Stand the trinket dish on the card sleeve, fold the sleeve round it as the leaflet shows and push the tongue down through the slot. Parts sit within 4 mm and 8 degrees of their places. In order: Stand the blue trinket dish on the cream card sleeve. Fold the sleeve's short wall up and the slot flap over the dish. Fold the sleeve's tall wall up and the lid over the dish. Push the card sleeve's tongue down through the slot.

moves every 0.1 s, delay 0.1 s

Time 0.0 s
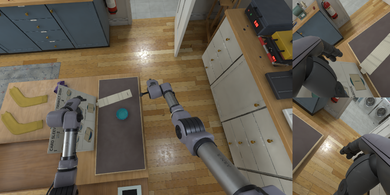C569 R506724348500600500492500600096t515488623i526605624m505606625r484606622l460602603e541632263 L400699305500600500508500400096t515512623i526395624m505394625r484394622l460398603e421650202

hold
Lm500502500
Lm500519499r501511501l500502501
Lm500544485r504542494l505524507
Lm500555462r505563467l511553495
Li500501500m500541456r503551447l512560467
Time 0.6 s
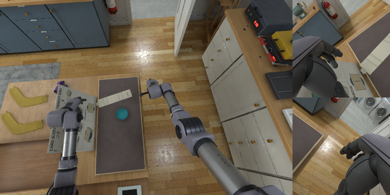C569 R506724348500600500492500600096t515488623i526605624m505606625r484606622l460602603e541632263 L400699305500600500508500400086t515512623i526395624m505428617r486423620l463413609e421650202

Lm500518469r501522457l507538454
Lr500504479l502511466
Li500499500m500501494r500501493l499499485
Lm500500495r500500495l500499493
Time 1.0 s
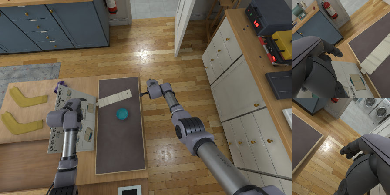C569 R506725348500600500492500600096t515488623i526605624m505606625r484606622l460602603e541632263 L400699305500600500508500400071t515512623i526396625m505457579r489460571l473463565e421650202

Rm500498500
Rm500481499r501490501l500498501
Rm500456485r504458494l505476507
Rm500445462r505437467l511447495
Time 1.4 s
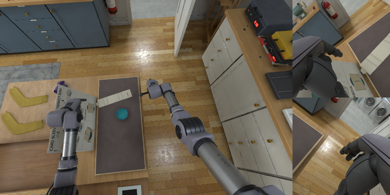C569 R506725348500600500492500600096t515488623i526605624m505594625r485600623l461600604e541632263 L400699305500600500508500400072t515512623i526395625m505456574r489460566l473462559e421650202

Ri500499500m500459456r504449447l512440467
Rm500482469r501478457l507462453
Rr500496479l502489466
Ri500501500m500499494r500499493l499501485
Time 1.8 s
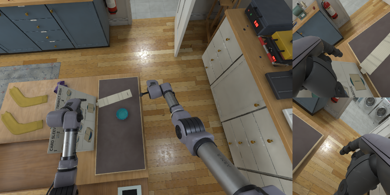C569 R506725348500600500492500600071t515488623i526604625m505544580r489540572l473536569e541632263 L400699305500600500508500400072t515512623i526395625m505456574r489460566l473462559e421650202

Rm500500495r500500495l500501494
hold
R500499502501501500500
R501498504502501500500
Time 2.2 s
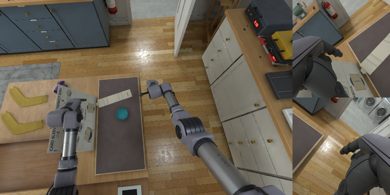C569 R506725348500600500492500600072t515488623i526605624m505544574r489540567l473538560e541632263 L400699305500600500508500400072t515512623i526395625m505456574r489460566l473462559e421650202

R502497507504502500500
R503495510506503500500
R502493513508503500500
R502491515510503500500
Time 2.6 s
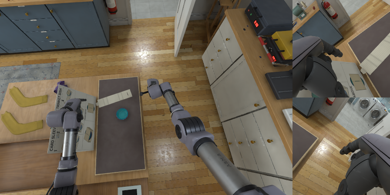C569 R507723352500600506495494600072t515488623i526605625m505544574r489540566l473538560e541632263 L400699305500600500508500400072t515512623i526395625m505456574r489460566l473462559e421650202

R502488518511503501500
R502486519512503502500
R500483521514503503500
R498481522515502504500
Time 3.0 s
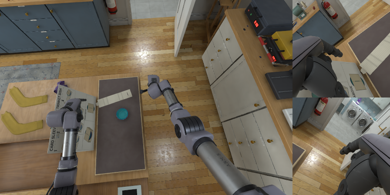C569 R508718360499597522500478597072t515488623i526605625m505544574r489540566l473538560e540631264 L400699305500600500508500400072t515512623i526395625m505456574r489460566l473462559e421650202

R496478522515500505500
R495476522515498506500
R492475519514496508500
R488473518514493509500
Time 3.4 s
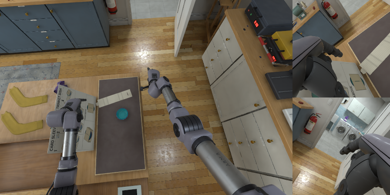C569 R506709370491590543501457590072t515488623i526605625m505544574r489540566l473538560e539630264 L400699305500600500508500400072t515512623i526395625m505456574r489460566l473462559e421650202

R487473515512492509500
R485474512510490510500e495497502
R485475510507488510500e494496502
R484478506503487509500e494496502
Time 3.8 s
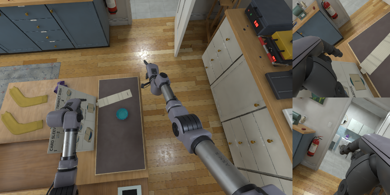C569 R499697376473580553497444583072t515488623i526605625m505544574r489540566l473538560e538629265 L400699305500600500508500400072t515512623i526395625m505456574r489460566l473462559e421650202

R486481503500487507500e496496502
R488484500496487506500
R491487499493488505500
R494490498490490503500
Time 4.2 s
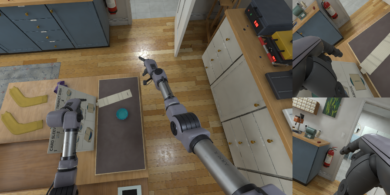C569 R493689377456577545487444582072t515488623i526605625m505544574r489540566l473538560e536628266 L400699305500600500508500400072t515512623i526395625m505456574r489460566l473462559e421650202

R498492497488493500500
R502493497485496498500
R507494497484499497500
R512495499484502495500
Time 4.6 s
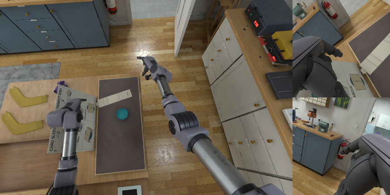C569 R493687375452584526479460589072t515488623i526605625m505544574r489540566l473538560e534626267 L400699305500600500508500400072t515512623i526395625m505456574r489460566l473462559e421650202

R515495500485506494500
R518493502486509493500
R520491503487511492500
R522489504489513492500
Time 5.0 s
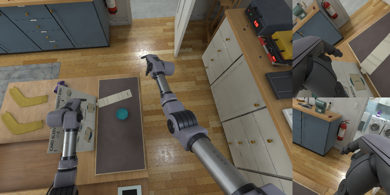C569 R501684374462592510487484598072t515488623i526605625m505544574r489540566l473538560e532624268 L400699305500600500508500400072t515512623i526395625m505456574r489460566l473462559e421650202

R522488504491515492500
R522488504493516492500
R521487505495515493500
R520486505496515494500
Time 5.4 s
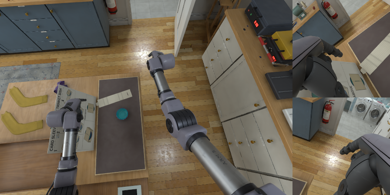C569 R509680376473596507505494600072t515488623i526605625m505544574r489540566l473538560e531623268 L400699305500600500508500400072t515512623i526395625m505456574r489460566l473462559e421650202

R519486504498514494500
R516487503499513494500
R514488503500511495500
R511490503500509497500
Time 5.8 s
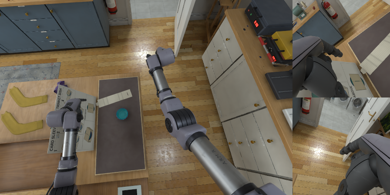C569 R517674377482598508524496597072t515488623i526605625m505544574r489540566l473538560e530623269 L400699305500600500508500400072t515512623i526395625m505456574r489460566l473462559e421650202

R508492502500507498500
R505495501501505498500
hold
R501500500
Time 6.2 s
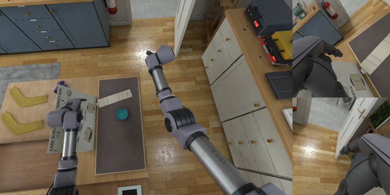C569 R520671378485598511532494594072t515488623i526605625m505544574r489540566l473538560e530622269 L400699305500600500508500400072t515512623i526395625m505456574r489460566l473462559e421650202

hold
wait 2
R500497499499501500500t500503501i500497501 L512499510499501497500
R499494498499502500500t500506501i499494501 L524498521498502494500
R499492498499502500500t500509501i499491501 L532494528498502492500
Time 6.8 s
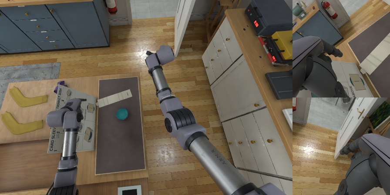C569 R520671378486598510533495594071t515488623i526605625m505544574r489540566l473538560e530622269 L402699306501600499508499400072t515512623i526395625m505456574r489460566l473462559e422651204

R499494497499502501500t500510500i499490500 L533493527498503492500
R500495497499502501500t500505500i499490499 L534491526498504492500
R500495498499502500500t500505500i500496500 L537488527498505492500
R499494498499502500500i500499500 L537484526498506492500
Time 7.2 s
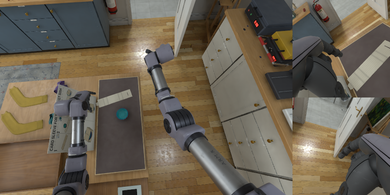C569 R520668376485598510536496593052t515499624i524590625m505544574r489540566l473538560e529622268 L418695319514599496503495400072t515512623i526395625m505456574r489460566l473462559e432650220

R498494497499502500500t500510501i500494501m500500499r500500499l500500499 L539481527498506492500
R499493497498502501500t500502500i500498499m500500501l500500499 L540480526498507492500
R499493497t500504500i500496500m500499500 L541479525499508493500
R499493497499502500500t500498499i500502499m500500501l500500501 L542478522499508493500
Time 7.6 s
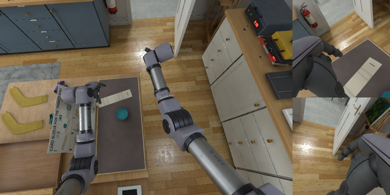C569 R520666375485598508538498592044t515506625i524586626m505544574r489540566l473538559e528622268 L432689328523597492494493400072t515512623i526395625m505456574r489460566l473462559e438648230

R499494496499502500500r500500501l500500501 L544476520499509493500
R499494496499502501500 L542475518499509493500
R499494496498502501500i500501500 L543472519499510493500
R499494496498502500500 L543469520500511494500
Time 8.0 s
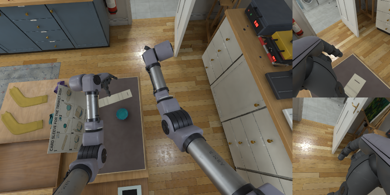C569 R519663374484598508541499591047t515504624i524588625m505543575r489540566l473538560e527622267 L450679336531594487481493402072t515512623i526395625m505456574r489460566l473462559e447643241

R499492497499502500500 L543467519500512495500
R499493497499502501500 L544465516500512495500
R499494498499502501500 L541465513500511495500
R500496499 L527477508500507497500
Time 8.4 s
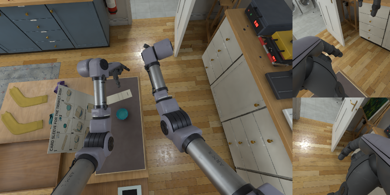C569 R519660372484598506544501590047t515504624i524589625m505544575r489540566l473538560e526622267 L469666343535592481464494407072t515512623i526395625m505456574r489460566l473462559e455634252

R500498499 L511491503
L501500500
hold
hold
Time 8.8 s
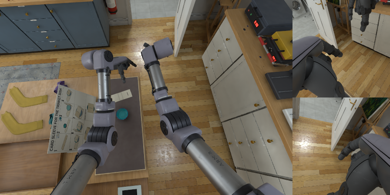C569 R519659372484598506544502590047t515504624i524589625m505544575r489540566l473538560e525622267 L476660345536591479459495409072t515512623i526395625m505456574r489460566l473462559e458631256

B499496506
B498488517
B497479531
B496470543
